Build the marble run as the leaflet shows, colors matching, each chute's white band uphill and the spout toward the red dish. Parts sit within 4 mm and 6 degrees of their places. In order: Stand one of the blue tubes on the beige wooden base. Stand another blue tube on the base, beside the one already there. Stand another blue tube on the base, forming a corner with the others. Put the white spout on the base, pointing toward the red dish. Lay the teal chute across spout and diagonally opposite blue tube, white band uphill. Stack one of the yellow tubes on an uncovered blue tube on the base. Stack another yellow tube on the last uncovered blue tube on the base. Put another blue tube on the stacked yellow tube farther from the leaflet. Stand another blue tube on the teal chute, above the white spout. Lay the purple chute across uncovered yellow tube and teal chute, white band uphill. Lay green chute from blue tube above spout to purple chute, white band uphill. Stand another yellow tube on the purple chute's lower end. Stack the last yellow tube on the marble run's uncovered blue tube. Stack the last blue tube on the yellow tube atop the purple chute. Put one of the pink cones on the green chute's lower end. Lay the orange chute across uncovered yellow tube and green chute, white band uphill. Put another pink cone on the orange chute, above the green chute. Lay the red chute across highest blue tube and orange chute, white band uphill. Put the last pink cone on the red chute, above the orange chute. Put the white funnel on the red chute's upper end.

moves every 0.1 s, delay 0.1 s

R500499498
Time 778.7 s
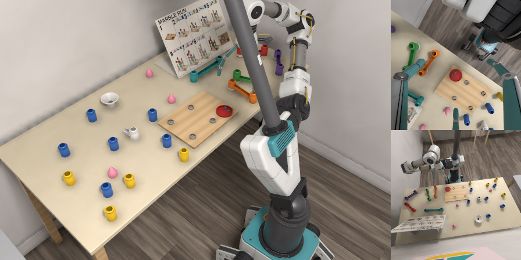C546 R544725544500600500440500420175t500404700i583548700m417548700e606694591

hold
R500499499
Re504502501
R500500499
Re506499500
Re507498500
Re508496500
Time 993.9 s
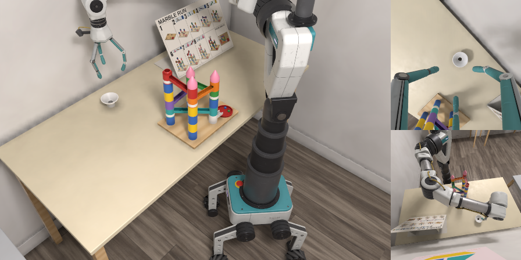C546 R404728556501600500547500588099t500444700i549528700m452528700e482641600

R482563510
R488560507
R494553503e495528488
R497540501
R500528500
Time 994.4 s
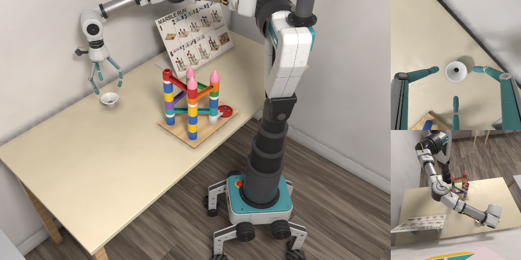C546 R398753560501600500547500588099t500444700i549528700m452528700e477656594

R501517500
hold
hold
hold
hold
hold
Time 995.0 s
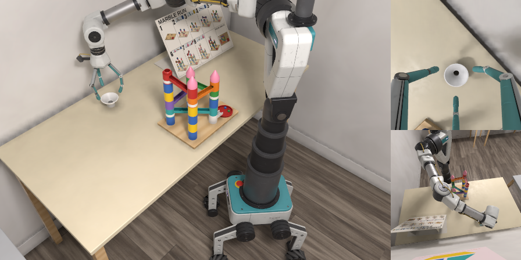C546 R397759560500600500547500588099t500444700i549528700m452528700e477659592

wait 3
R502507499
R502517499
R502533499
R501542499
R502540499
R502530499t500503500i498499500m502499500
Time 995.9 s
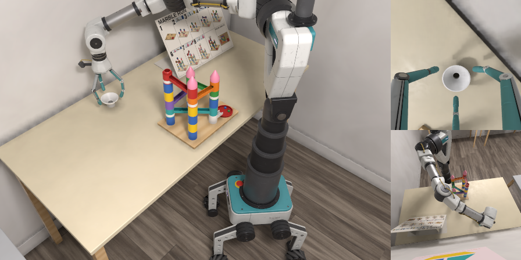C546 R397768560501600500547500588099t500444700i549528700m452528700e476665590

R502516499t500508500i493497500m507496500
R501508499t500512500i490495500m510494500
R501502499t500512500i490494500m510494500
R501501499t500512500i490494500m510494500
Rt500512500i489494500m511494500
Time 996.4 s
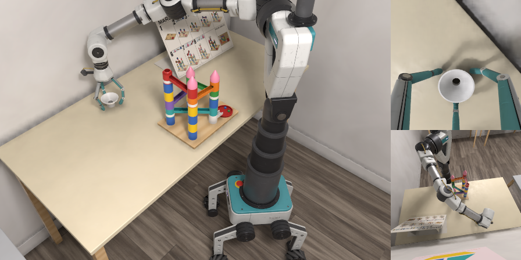C546 R397777560500600500547500588077t500456700i539523700m461523700e476670588

Rt500512500i489494500m511494500
Rt500512500i489493500m511494500
Rt500512500i489493500m511493500
Rt500504499i495497498m505497498
Rt500509497i488493496m512493496
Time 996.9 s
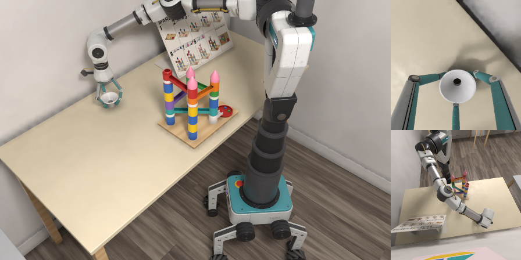C546 R397777560500600500547500588038t500476700i523513700m477513700e476670588

R502499499t500512495i482490493m518490493
Rt500513496i481490494m518490494
R502492499m518490494
R502481499i481490493m518490494
R503465498501500501500i481490493m519490494
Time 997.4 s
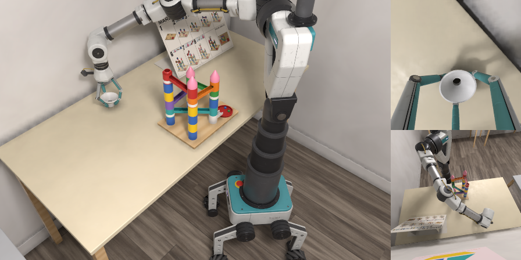C546 R397777560500600500547500588031t500480698i520511699m480511698e476670588

R506448497501500500500t500512497i480490493m520490494
R511437494
R518432491502500499500m520490493
R525434487
R532437484502500498500e510459517
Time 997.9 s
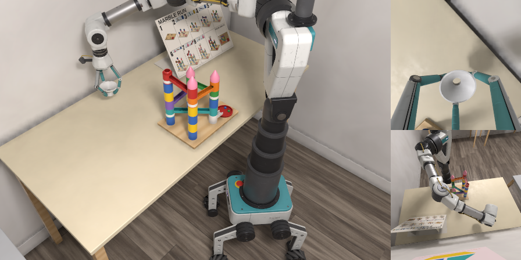C546 R399760559500600501547499588031t500480698i520511699m480511699e478658595

R537441482e512463518
R541444480502500498500
R546448478
R548450476502500498500
R550453475
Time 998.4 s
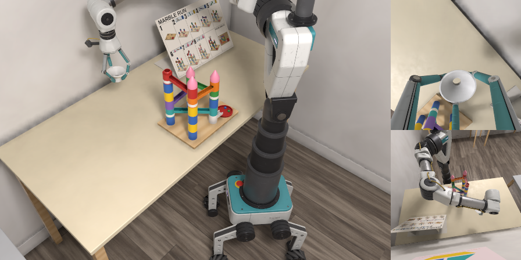C546 R413735553501600503547497588031t500480698i520511699m480511699e483641603

R552456474502500498500
R554459474
R555460474502500498500e511477506
R555461473
R555461473502500498500
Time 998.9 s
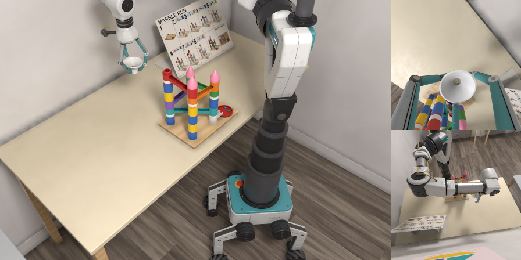C546 R436715542502600506547494588031t500480698i520511699m480511699e489631608

R555461473502500498500
R555461473502500498500
R553466474e505479494
R549475476501500498500
R538489481
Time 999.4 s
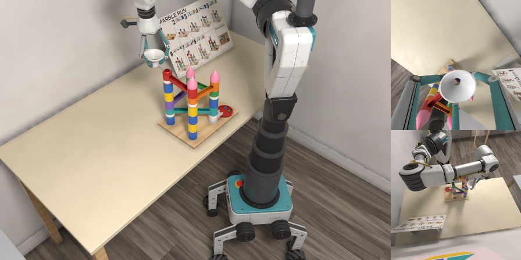C546 R457701532503600508547491588031t500480698i520511699m480511699e491621606

R523504488
R510513495
R503513499
R501508500
R501503499
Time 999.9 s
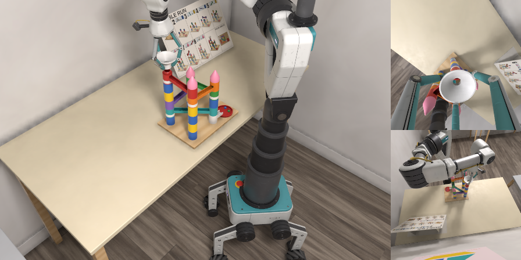C546 R469700526505599509547490588031t500480698i520511699m480511699e491620604

hold
hold
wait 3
R502500500501500500500
R503502502i479490493m521491493
R503504502
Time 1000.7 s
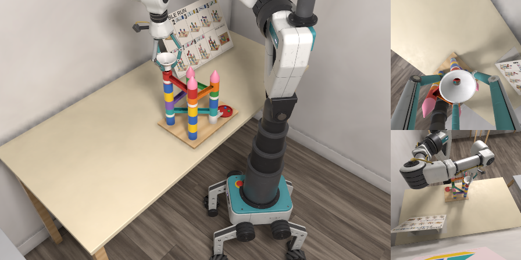C546 R469701527505599509547490588031t500480698i520511699m480511699e490620604

R502505501
R502506500
R501507499
R501507499
R501507499
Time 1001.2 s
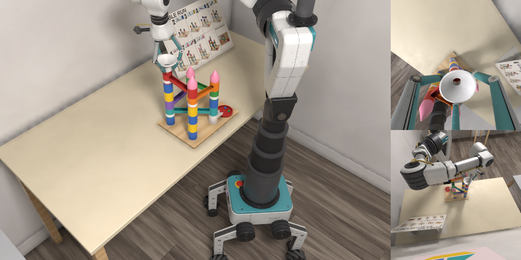C546 R469704527505599510547489588031t500480698i520511699m480511699e490621605

R501507499
R502506499
R502504499
hold
R501500499
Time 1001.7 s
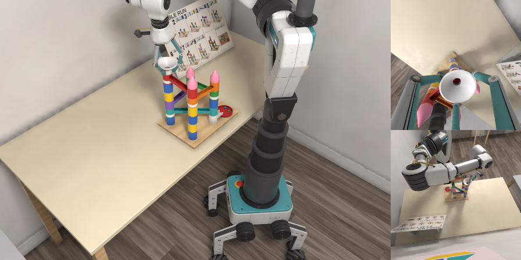C546 R469707527505599510547489588031t500480698i520511699m480511699e489623605

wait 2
Rt500506499i489495497m511495497
R501499499t500499500i500500501m500500501
R501498499i501500500m499500500
Rt500499500i501501500m499501500
R501497499t500498500i501501499m499501499
Rt500497500i502501500m498501500
R501495499t500490500i507504500m493504500
R501493499t500485501i512507501m488507501
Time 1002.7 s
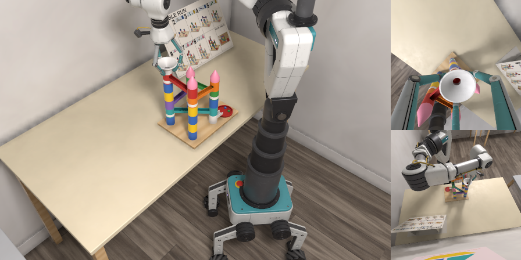C546 R469707527505599510547489588037t500477698i523512699m478513699e490623605

R501488499t500482501i515509500m485509500
R502483499t500482501i515510500m484509500
R502470498t500483500i515509500m485509500e507487501
R501459496i510506500e508482499
R498452482499500501500e503479490
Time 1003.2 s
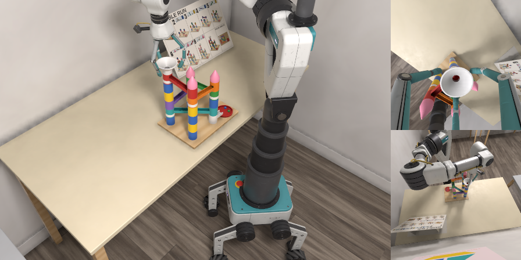C546 R469701528505599510547489588088t500449700i544525700m456525699e491621605

R494454466497500502500t500498500e496480479
R490464449496500502500e488482466
R488474439495500503500e484485459
R488483439495500503500e484490459
R490487445495500503500e486494464
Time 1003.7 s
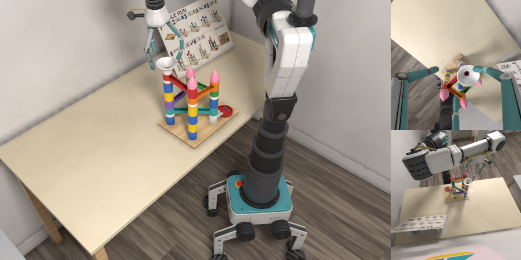C546 R466686516503600506547493588100t500444699i549528699m452528699e488612594

R493491458e490496472
R495493470497500502500
R498496483
hold
R501499497
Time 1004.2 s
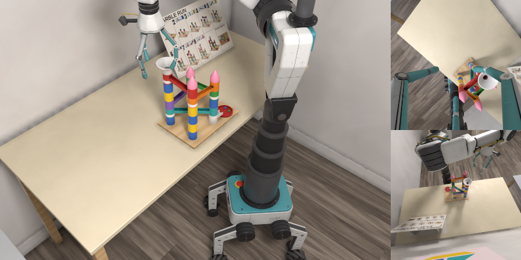C546 R462681497500600501547499588100t500444699i549528699m452528699e484609582

hold
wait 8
R501500498
hold
hold
hold
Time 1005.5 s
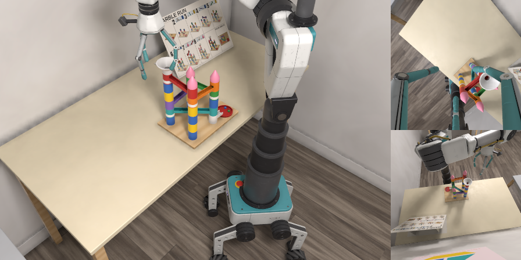C546 R462681495499600500547500588100t500444699i549528699m452528699e484609581

hold
hold
hold
hold
hold
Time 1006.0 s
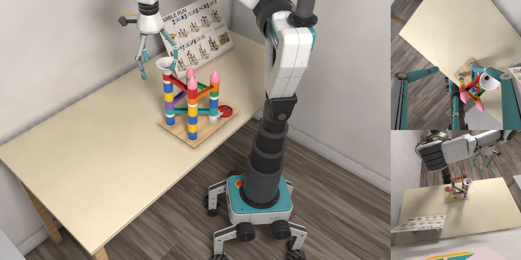C546 R462681495499600500547500588100t500444699i549528699m452528699e484609581

done
